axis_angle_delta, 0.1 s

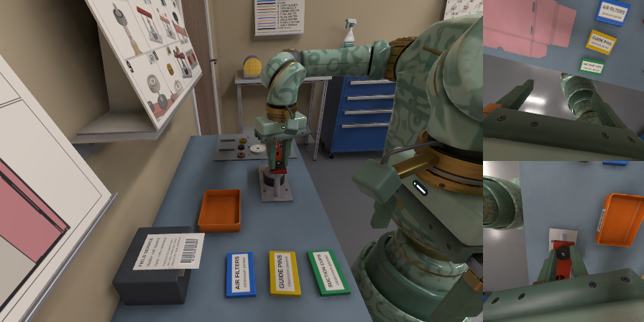R 447 -55 120, 1 0 -100, 95 31 1, 25. L 346 272 188, 0 0 -100, 0 -100 0, 110. Base. Camera 531 438 434, 2 -85 -53, -100 1 -4

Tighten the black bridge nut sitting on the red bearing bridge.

right position: -0.1 0.0 0.0; rotation: 0.02 0.14 -0.99 0.6; gripper: 0.0
left position: 0.0 0.0 0.0
base: 0.0 0.0 0.0
